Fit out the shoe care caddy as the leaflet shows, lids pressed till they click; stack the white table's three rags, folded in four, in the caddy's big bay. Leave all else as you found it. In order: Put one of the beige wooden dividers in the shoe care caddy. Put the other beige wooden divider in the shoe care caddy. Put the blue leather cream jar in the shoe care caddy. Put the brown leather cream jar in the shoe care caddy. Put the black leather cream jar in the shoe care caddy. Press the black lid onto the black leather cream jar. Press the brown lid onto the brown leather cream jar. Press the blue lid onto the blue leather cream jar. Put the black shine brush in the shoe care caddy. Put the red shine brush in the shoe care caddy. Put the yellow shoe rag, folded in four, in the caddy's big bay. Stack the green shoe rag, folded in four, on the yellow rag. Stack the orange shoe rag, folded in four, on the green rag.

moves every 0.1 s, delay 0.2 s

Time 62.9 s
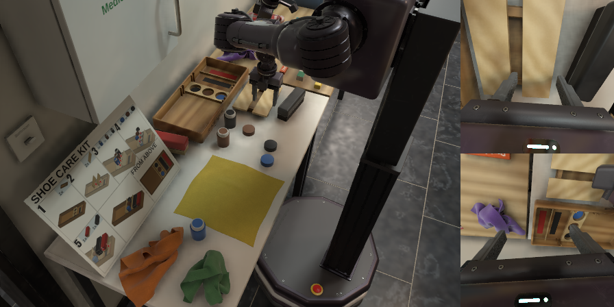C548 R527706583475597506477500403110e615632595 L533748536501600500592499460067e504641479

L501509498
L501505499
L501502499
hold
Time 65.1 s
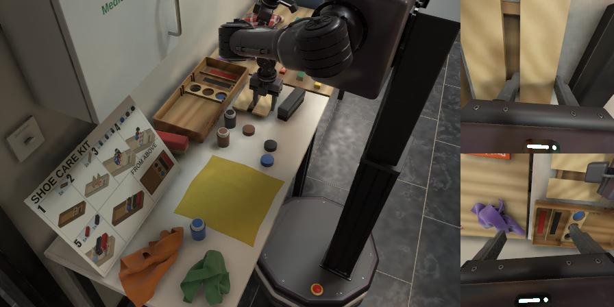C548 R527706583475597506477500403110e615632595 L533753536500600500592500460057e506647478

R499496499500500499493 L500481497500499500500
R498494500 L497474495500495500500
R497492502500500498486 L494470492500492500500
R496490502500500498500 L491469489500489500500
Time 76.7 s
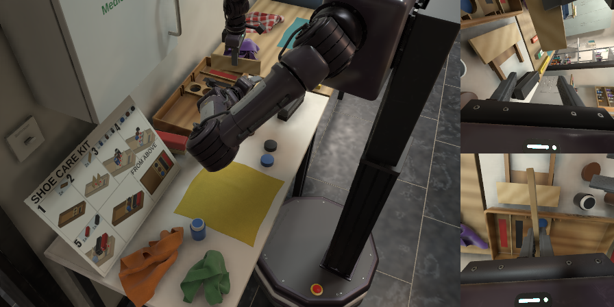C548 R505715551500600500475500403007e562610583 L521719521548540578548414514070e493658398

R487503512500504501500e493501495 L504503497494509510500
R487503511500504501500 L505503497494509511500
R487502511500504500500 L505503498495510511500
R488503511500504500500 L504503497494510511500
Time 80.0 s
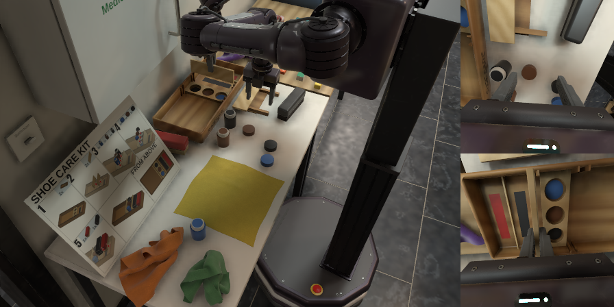C548 R484734567500600500459500409007e548625570 L526727514500600500593500463068e485630461

R501503499
R501504499
R501504499
R502505499
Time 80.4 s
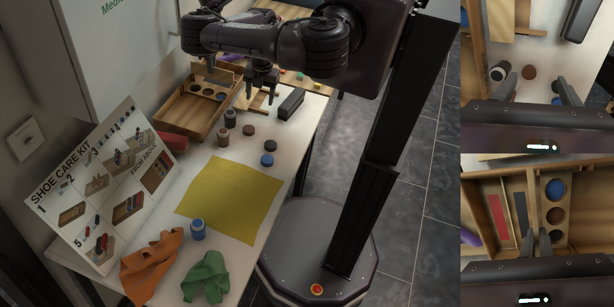C548 R484736567500600500459500409007e548626569 L526727514500600500593500463068e485630461

R502506499
R501507499
R501507499
R502506499
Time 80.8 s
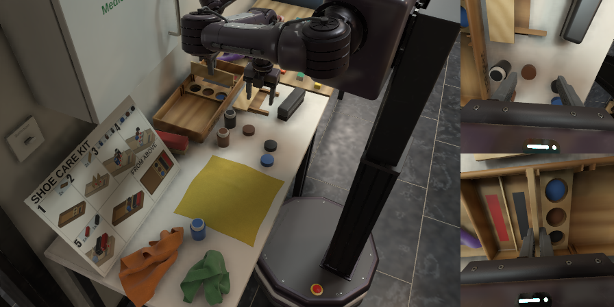C548 R484738567499600501459500409007e548627569 L527727514500600500593500463068e485630461

R502506499
R501499499500500500500
hold
hold
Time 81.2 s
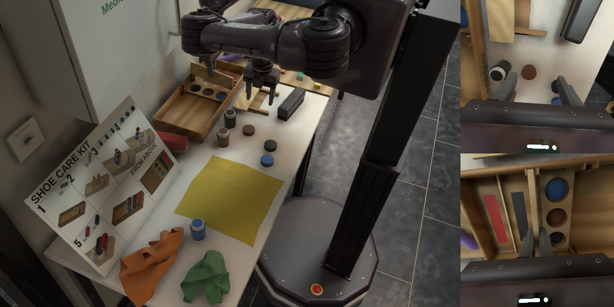C548 R484740567499600501459500409007e548629568 L527727514500600500593500463068e485630461

hold
R502498499500500499500
R502498499
hold
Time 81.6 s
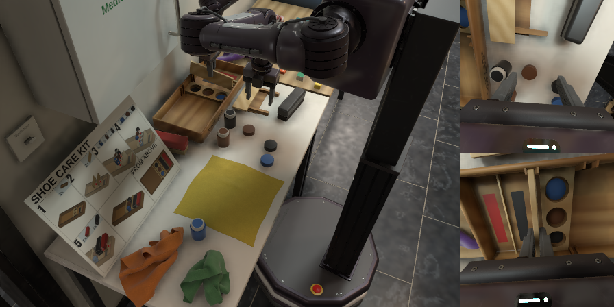C548 R484739567499600501459500409007e548628569 L526727514500600500593500463068e485630461

R502499499499500499500
R502498499
R502496499
R501493499500500499500
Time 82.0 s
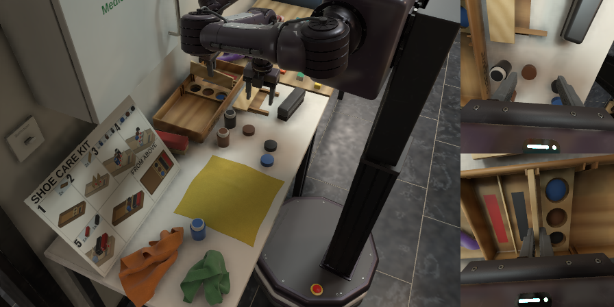C548 R484739567500600500459500409007e547629568 L526727514500600500593500463068e485630461

R501493498499500498500
R501494498499500497500
R501495499499500497500
R501496498499500497500
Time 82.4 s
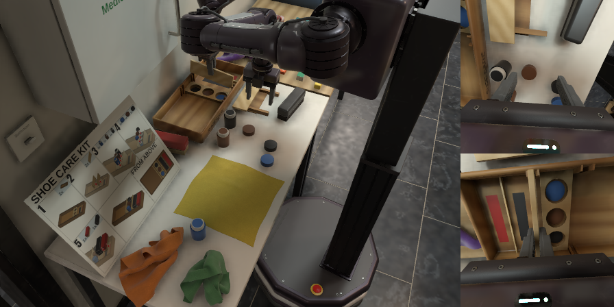C548 R484737567502600499459500409007e547628568 L526727514500600500593500463068e485630461

R503496499499500497500
R503496498498500497500
R504497498499500497500
R506499497
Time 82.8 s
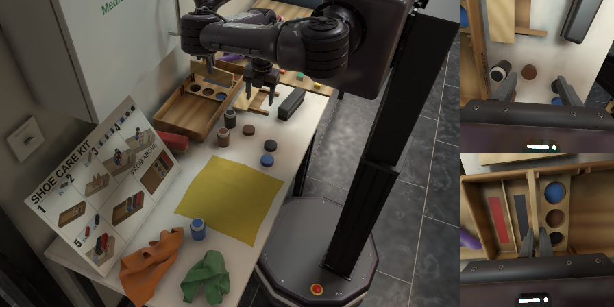C548 R484736567507600497459500409007e545628565 L526727514500600500593500463068e485630461

R505500497500500499500
R503499498499500499500
R503499498
hold
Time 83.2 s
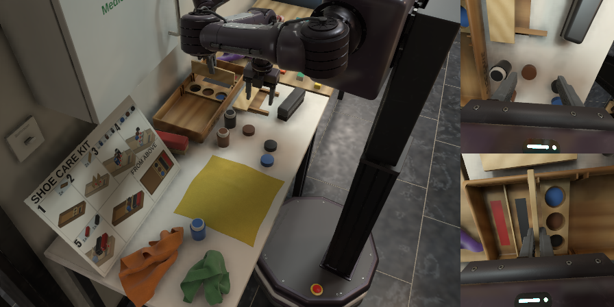C548 R485736566510599496459500409007e544628564 L526727514500600500593500463068e485630461

hold
R501499499
hold
hold
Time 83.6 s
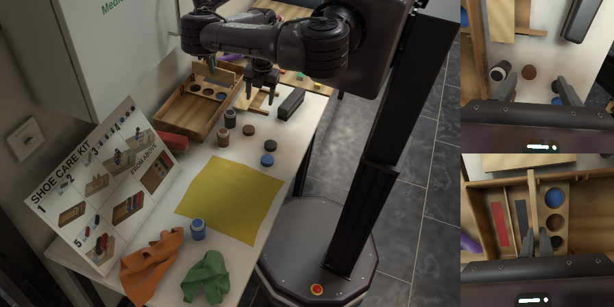C548 R486736566510599495459500409007e544628563 L526727514500600500593500463068e485630461

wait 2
R501499499
R501499500
R501500500
R501500499
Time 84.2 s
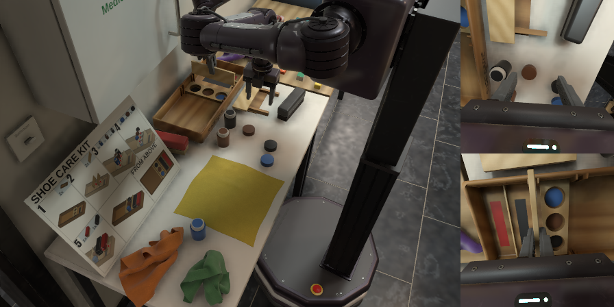C548 R485736566510599495459500409007e544629563 L526727514500600500593500463068e485630461

R501501498
R502501499500500499500
R502501499
R501501498
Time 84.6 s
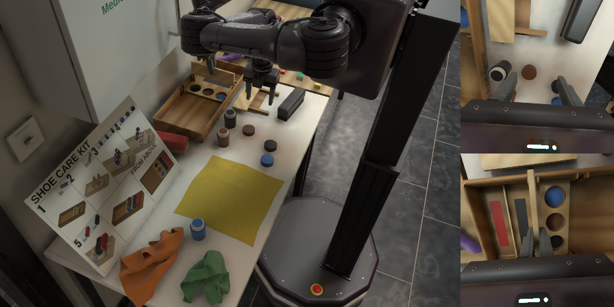C548 R485737566511599495459500409007e543629562 L526727514500600500593500463068e485630461

R502501499
R502501499
R502502499
R502503499
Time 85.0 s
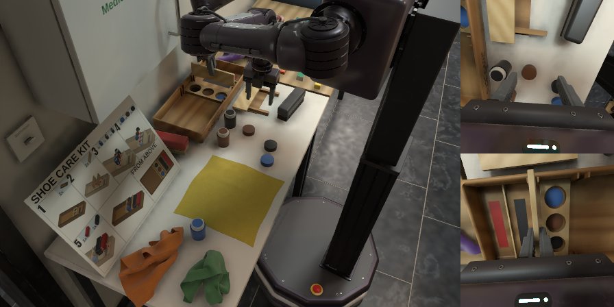C548 R485738566511599495459500409007e543631561 L526727514500600500593500463068e485630461

R502503499
R502503498500500499500
R501503499
R501502499
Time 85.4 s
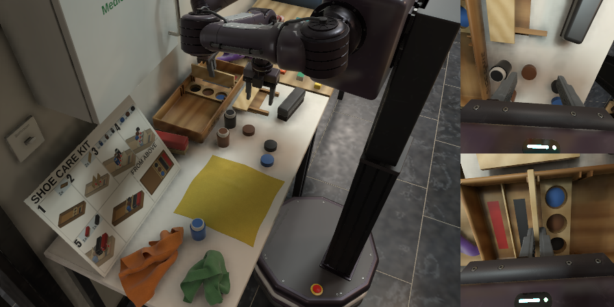C548 R485740566512599495459500409007e542632559 L526727514500600500593500463068e485630461

R503502498
R503503499
R502503499499500500500
R502503499
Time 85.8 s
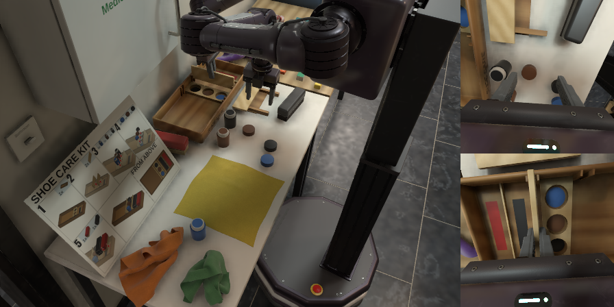C548 R485741566512599495459500409007e541634557 L526727514500600500593500463068e485630461

R502503499
R503503498
R503502498
R503502499
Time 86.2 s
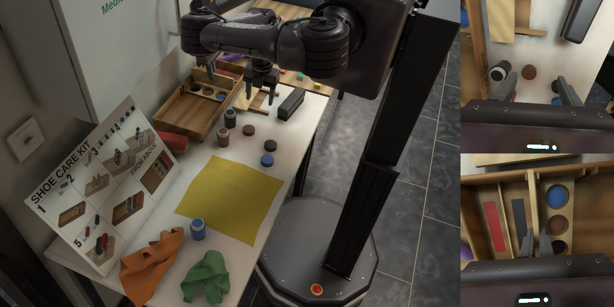C548 R485743566512599494459499409007e541636554 L526727514500600500593500463068e485630461

R503503499
R503503499
R503503498
R502502498
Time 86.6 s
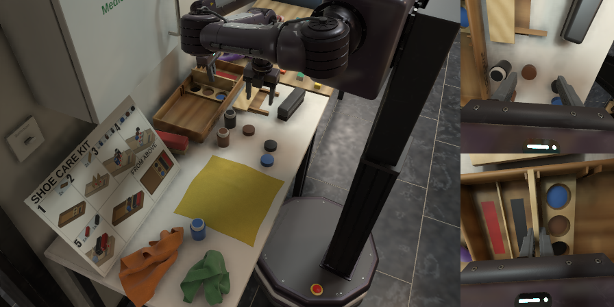C548 R485745566512599494459500409007e541638553 L526727514500600500593500463068e485630461

R503502498
R503502499
R503502499
R503503498
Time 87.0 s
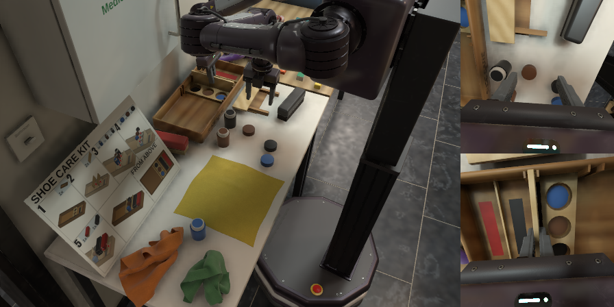C548 R485747566512599494459500409007e540640551 L526727514500600500593500463068e485630461

R503498499
hold
hold
R503498498
